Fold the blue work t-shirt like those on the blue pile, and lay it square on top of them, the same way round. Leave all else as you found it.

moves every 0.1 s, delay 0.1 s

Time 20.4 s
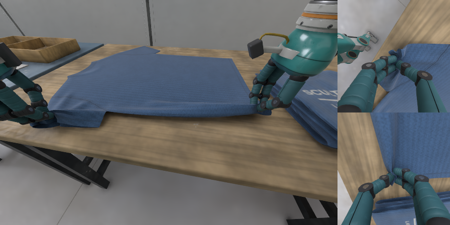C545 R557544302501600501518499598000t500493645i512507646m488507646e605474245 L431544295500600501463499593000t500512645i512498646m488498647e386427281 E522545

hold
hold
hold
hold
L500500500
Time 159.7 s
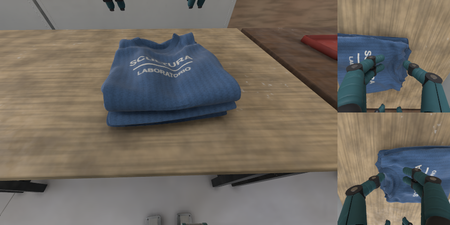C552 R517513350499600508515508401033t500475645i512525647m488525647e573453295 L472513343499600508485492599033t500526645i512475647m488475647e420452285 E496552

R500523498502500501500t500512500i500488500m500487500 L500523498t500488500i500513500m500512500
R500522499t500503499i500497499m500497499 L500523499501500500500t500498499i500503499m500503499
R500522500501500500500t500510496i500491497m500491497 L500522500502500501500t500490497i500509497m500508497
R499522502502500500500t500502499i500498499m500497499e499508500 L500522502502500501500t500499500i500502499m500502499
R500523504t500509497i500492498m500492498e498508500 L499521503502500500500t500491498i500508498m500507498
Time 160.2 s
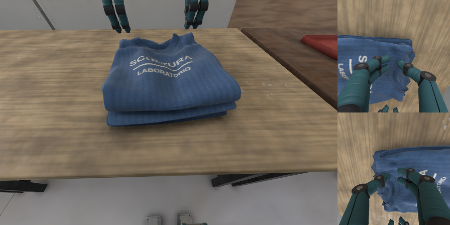C552 R517525350499599511515511402008t500488643i512513645m488512645e574459295 L472525343498599511485489598009t500513644i512488645m488487645e419458285 E496552

R499522507502500500500t500513495i500489496m500489496 L499521506502500500500t500487495i500511496m500511497
R498521509t500498502i500500501m500501501 L498521507t500501501i500499501m500498501
R498516508502500501500t500498502i500501501m500500501 L499516508501500500500t500498500i500502500m500502500
R499511507t500502500i500498500m500497500 L499511507502500500500t500507504i500494503m500495503
R500508507502500500500t500496502i500503502m500504502 L499508507t500504502
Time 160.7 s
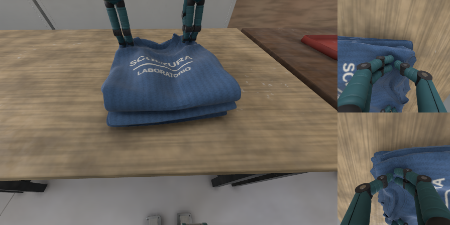C552 R516534353498599514515514402002t500490644i512509645m488509645e571463295 L471534346498599513485487598001t500509643i512492645m488490645e421463286 E496552

R499506508502500500500t500496502 L499507508502500500500
R499505510502500500500 L499506510503500500500
R498505510502500501500 L499505510503500501500
R498504510503500501500m500501500 L498504510502500501500
R499503510503500500500 L498503511502500501500
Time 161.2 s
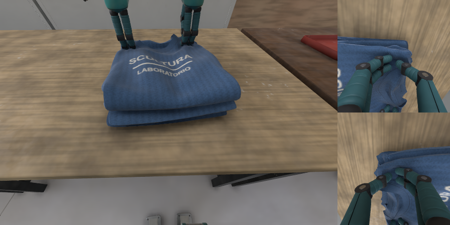C552 R516537359497598518515518403007t500488645i512511647m488512647e568466295 L470537352497598518485482597007t500513645i512488647m488488647e423465286 E496552

R499503511502500500500 L498502511503500500500
R499503511502500500500 L498502511503500500500
R499502512503500501500t500498501 L497503511503500500500
R498502511503500501500 L498503511
R499502507502500500500 L498502507502500501500
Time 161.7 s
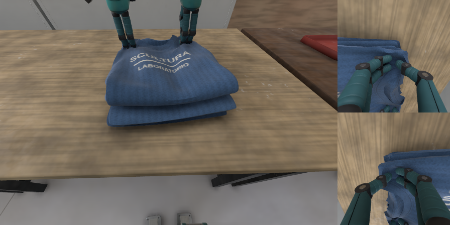C552 R515538365496598522515522404008t500487646i512512647m488512647e564468295 L469538357497598522485478596008t500513645i512488647m488488647e426467287 E496552

hold
R500502502 Lm500501500
hold
L500501502
hold
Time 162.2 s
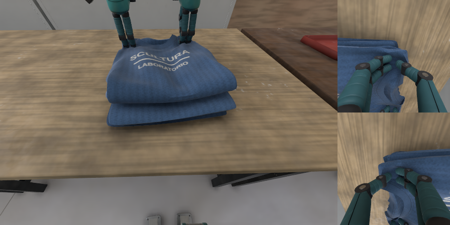C552 R515538365497597522515523404008t500487646i512512647m488512647e563468295 L469538358496597523485477596008t500513645i512488647m488488647e426466287 E496552

hold
hold
Li500501500
Rt500498500m500499500
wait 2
Rt500499500
hold
R500499501 L500499501
R500495501m500501500 L500494501
R500489501 L500488501i500502499
R500482500t500501500 L500482500
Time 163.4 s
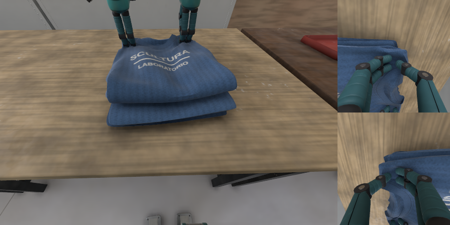C552 R515536365497597522515523404009t500486645i512512647m488512647e564466295 L469536358496597523485477596007t500513645i512488647m488488647e426465287 E496552

R500476497 L501476498499500500500i500501500
R501473494499500500500 L502472495498500499500i500499500
R502471490497499500500e508480500 L503471492498500499500m500499500
R502472486496500499500 L502473487497500500500i500499500
R503477483496500499500 L502478482495500500500
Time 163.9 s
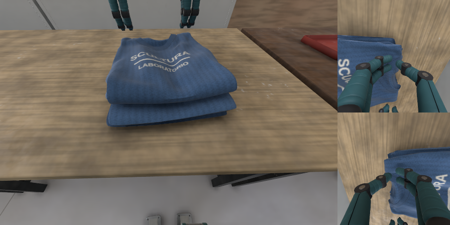C552 R515522362497598520515521403008t500487645i512512647m488512647e568457295 L470522356497598521485479597007t500513645i512488646m488488647e423457286 E496552

R503485480495500500500 L503484480495500499500
R504489478495500500500 L504488478495500499500
R504492475495500499500 L505491474496500499500
R504493472495500499500 L505493470495500499500
R504494469495500499500 L505495469495500499500
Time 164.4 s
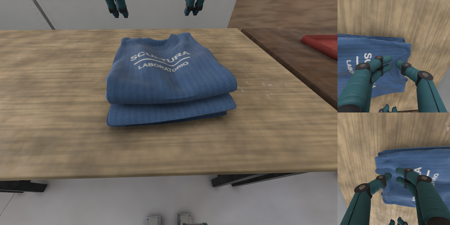C552 R517515350498599513515513402008t500487645i512512647m488512647e576453294 L472515343498599513485487598008t500513645i512488646m488488647e417453284 E496552

R505495468495500499500 L505496469495500499500e490492496
R506497469495500499500e516493496 L505498469495500500500
R506499470495500499500e515494496 L505499469495500500500
R505501471495500499500e513497496 L504501470495500499500
R505504472495500499500e512500496 L503504471495500499500
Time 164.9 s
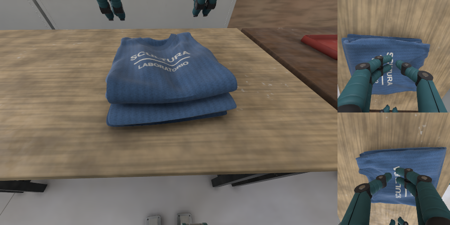C552 R520513333500600505515505401008t500487645i512512647m488512647e584450292 L475513326499600505485495599008t500513645i512488646m488488647e412450282 E496552

R504506473495500500500e511501496 L504507470495500499500
R504508474495500500500 L504508472495500499500
R504508475496500499500 L504508475496500499500
R504507479496500499500 L503508481496500500500
R503506485 L502507486497500500500
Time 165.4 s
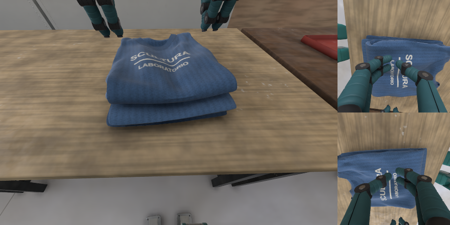C552 R522516320500600498515498401008t500487645i512512647m488512647e589451290 L476517313501600498485502599008t500513645i512488646m488488647e409451281 E496552

R502504491498500500500 L502505491
R501502496
hold
L500501500
hold
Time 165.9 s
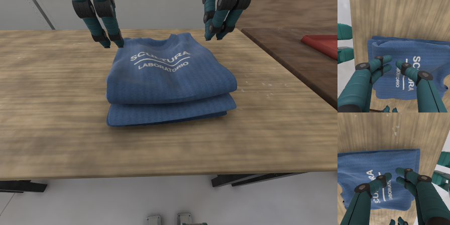C552 R523518316501600495515495401008t500487645i512512647m488512647e591452290 L477519308501600495485505599008t500513645i512488646m488488647e408452281 E496552

R501502498 L500501498
R503504495 L501503495
R506507491 L501506491
R508510488 L501510487
R509512487 L501512486
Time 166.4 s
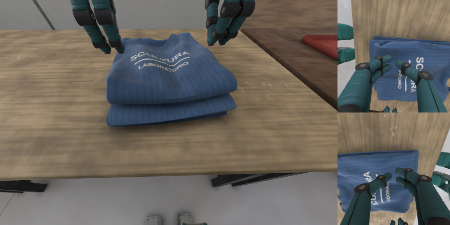C552 R525521312501600495515495401008t500487645i512512647m488512647e594453288 L477521305501600495485505599008t500513645i512488646m488488647e408454281 E496552

R508513489 L501513488
R506515492 L500514491
R504516494 L500516494
R503517496 L500517496
R501517497 L500517497
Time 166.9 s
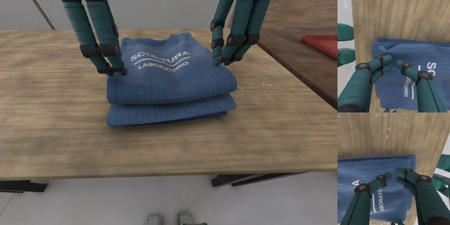C552 R528529308501600495515495401008t500487645i512512647m488512647e597457287 L477529300501600496485504599008t500513645i512488646m488488647e407458280 E496552

R501518498 L501518498
R501519498e499507501 L501519499
R501518499 L501518499
R500514500 L500514499
R501509499 L500509499
